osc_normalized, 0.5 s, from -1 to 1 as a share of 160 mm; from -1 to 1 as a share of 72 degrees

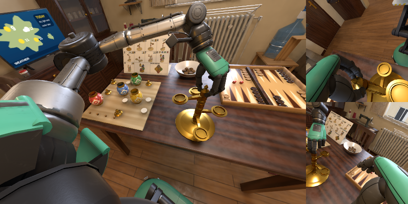R 512 -229 346, -10 37 -92, 73 66 19, 96, tips 15 -12 123, 21 106 124, 4 106 125, -13 107 122, -28 104 102. L 476 82 220, 1 0 -100, 33 94 0, 18, tips 16 -29 124, 24 -62 125, 6 -62 125, -10 -43 56, -22 -42 51. Base. Head 35 37. Camera 154 50 476, 52 46 -72, 57 -81 -11

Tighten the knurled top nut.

[0.000, 0.000, 0.000, 0.000, 0.000, 0.000, -1.00, 0.000, 0.000, 0.000, 0.000, 0.000, 0.000, 0.000, 0.000, 0.000, 0.000, 0.000, 0.000, 0.000, 0.000, 0.000, 0.000, 0.000, 0.000, 0.001, 0.000, -0.016, 0.93, 0.000, 0.030, 0.012, 0.003, -0.015, 0.002, 0.002, -0.018, 0.012, 0.000, 0.000, 0.000, 0.000, 0.000, 0.000, 0.000, 0.000, 0.000, 0.000, 0.000]
